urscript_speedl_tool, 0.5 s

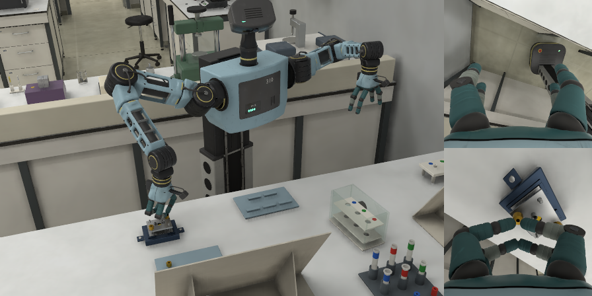R -236 935 1264, -12 99 5, -38 0 -92, 5, tips 19 -10 109, 19 11 109, -19 6 108, -19 -6 108. L 535 777 1733, 0 100 0, -81 0 -59, 112, tips 19 66 131, 19 -66 131, -19 -66 131, -19 66 131. Base. Camera 988, -2 48 88, 100 4 0

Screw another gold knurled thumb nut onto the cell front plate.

speedl(in_tool([0.021, -0.037, -0.003, 0.29, 0.00, 2.14]), a=5) # right
rq_move(255) # right
set_thumb([0.000, 0.004, -0.003]) # right
set_index([0.000, -0.006, -0.005]) # right
set_middle([0.000, -0.005, -0.003]) # right
set_ring([0.000, 0.005, -0.003]) # right
speedl(in_tool([0.000, 0.000, 0.000, 0.00, 0.00, 0.00]), a=5) # left
rq_move(0) # left
set_thumb([0.000, 0.000, 0.000]) # left
set_index([0.000, 0.000, 0.000]) # left
set_middle([0.000, 0.000, 0.000]) # left
set_ring([0.000, 0.000, 0.000]) # left
set_base([0.000, 0.000, 0.000])
